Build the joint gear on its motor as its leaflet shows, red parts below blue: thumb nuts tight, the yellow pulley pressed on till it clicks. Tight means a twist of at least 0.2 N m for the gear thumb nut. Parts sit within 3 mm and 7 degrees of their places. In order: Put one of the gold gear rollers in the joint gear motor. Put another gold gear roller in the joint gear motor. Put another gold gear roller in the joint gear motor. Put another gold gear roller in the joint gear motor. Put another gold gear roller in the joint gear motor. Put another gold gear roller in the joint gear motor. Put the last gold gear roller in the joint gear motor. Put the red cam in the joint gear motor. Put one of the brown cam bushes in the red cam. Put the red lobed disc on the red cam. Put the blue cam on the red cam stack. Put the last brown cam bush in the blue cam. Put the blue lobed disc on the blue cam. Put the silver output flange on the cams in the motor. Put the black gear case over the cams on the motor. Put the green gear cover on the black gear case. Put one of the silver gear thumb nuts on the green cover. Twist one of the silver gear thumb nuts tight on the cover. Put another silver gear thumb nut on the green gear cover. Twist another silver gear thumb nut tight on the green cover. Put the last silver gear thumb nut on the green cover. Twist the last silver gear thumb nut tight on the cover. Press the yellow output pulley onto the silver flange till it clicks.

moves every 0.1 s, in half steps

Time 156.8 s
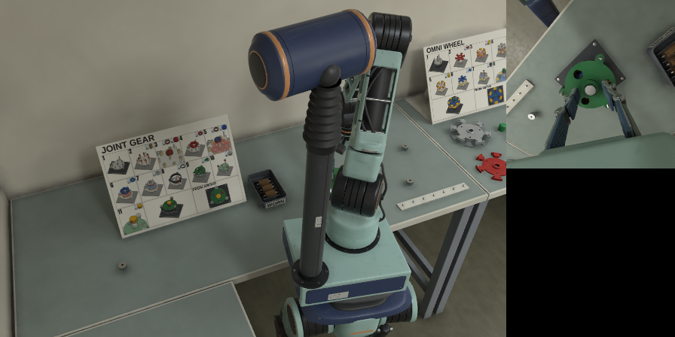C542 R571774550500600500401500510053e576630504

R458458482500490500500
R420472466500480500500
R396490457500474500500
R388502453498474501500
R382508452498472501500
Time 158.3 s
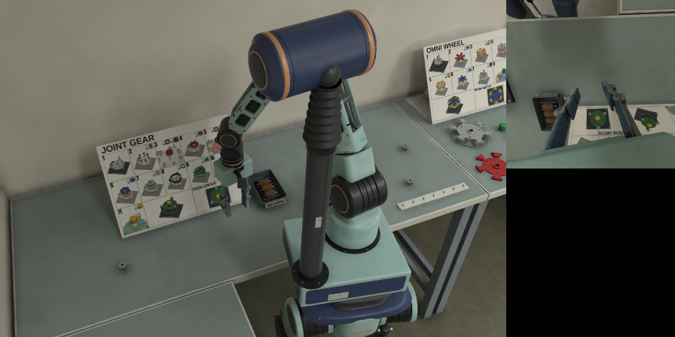C542 R484774513501600500419501441052e537633502

R384508451500472503500
R384508451498472501500e432540517
R384508451498472501500e433544514
R384508451500472503500e428548505
R385506450500472503500e428550498
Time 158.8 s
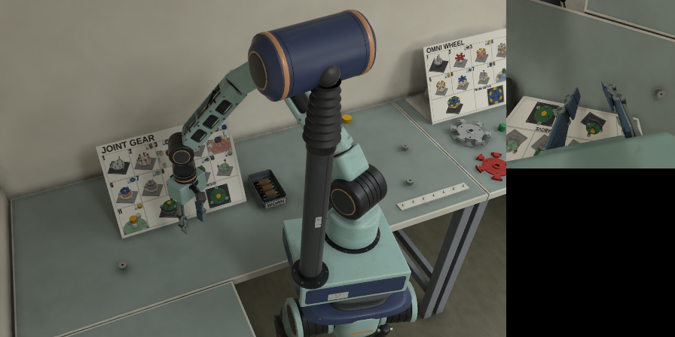C542 R452776499501600500437501422052e517644506

R384506451501472502500e427554493
R384508451501472502500
R382508449500472503500
R384508451500472503500
R384512451500472503500
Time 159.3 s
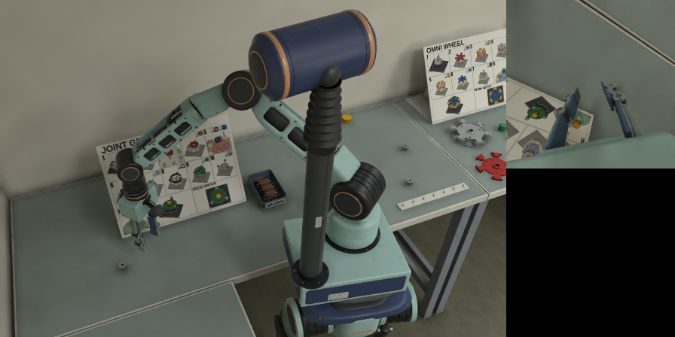C542 R421778486501600500460500408052e497662502

R388520453501474502500
R408536463501478502500
R435550475501484504500
R465546487501492504500
R486534495
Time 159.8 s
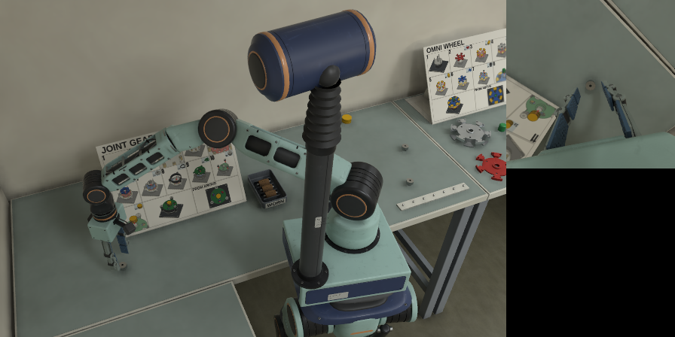C542 R403789478501600500474500403052e482682492

R496518501
hold
hold
hold
hold
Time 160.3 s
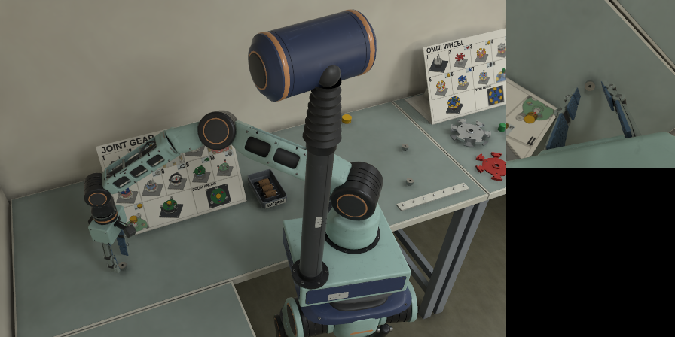C542 R402790478500600500474500403053e481684492

R501516502500500500488
R501530502
R501532502
R500524500
R500514500
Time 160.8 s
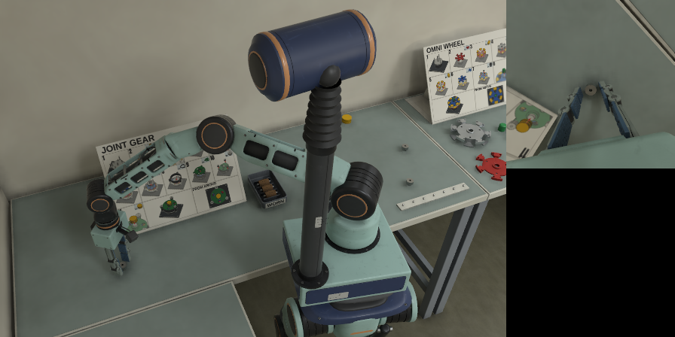C542 R402796478500600500474500403040e480687492

hold
R502500499
hold
hold
hold
R500500500500500500472
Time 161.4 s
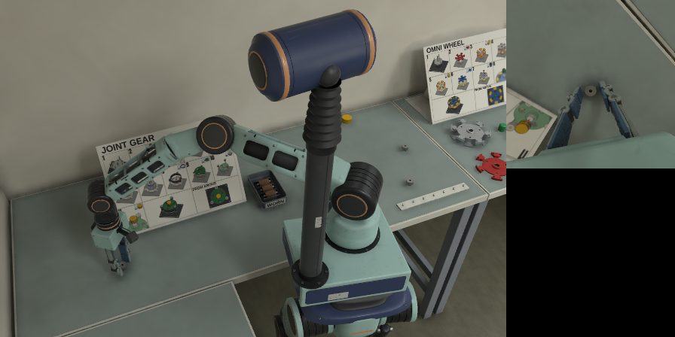C542 R403797478500600500474500403040e480687492

hold
hold
hold
hold
hold
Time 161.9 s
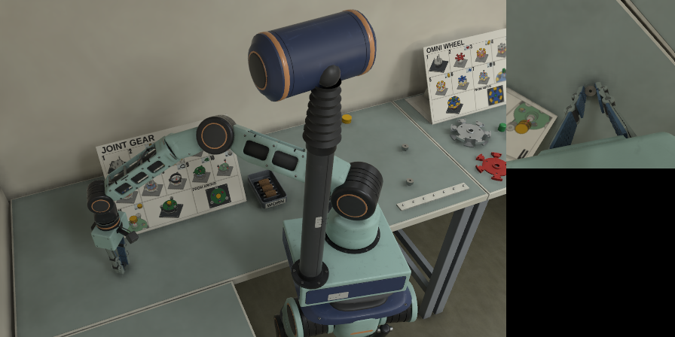C542 R403797478500600500474500403024e480687492

R500486500
R500464500e509482508
R512436506500496500500
R533414520500492500500
R553418530499488498500
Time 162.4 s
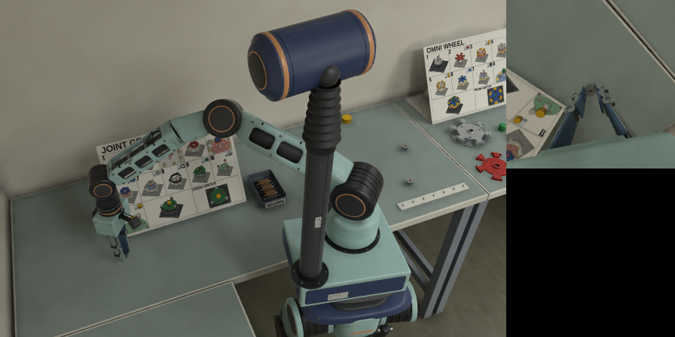C542 R407782481499600501478500402024e485677495

R568444536499484498500
R563476532499484498500
R544492524500490497500
R523498513500496497500
hold
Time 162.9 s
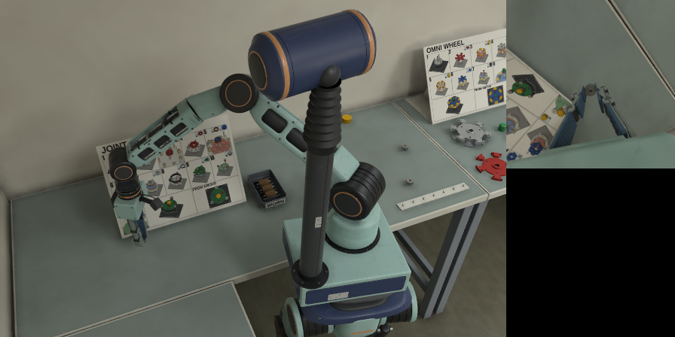C542 R419776487500600500488500401024e495665502

R503500500
hold
hold
R520498513500494500500
R545496526500488500500
R575494541498482501500e555464541
